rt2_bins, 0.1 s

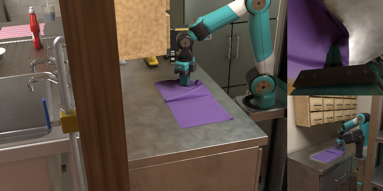R 542 -185 22, 0 0 -100, -71 -71 0, 0. Camera 995 1170 690, -17 -87 -46, -97 22 -5

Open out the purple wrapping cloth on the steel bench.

0 129 129 129 128 128 128 198
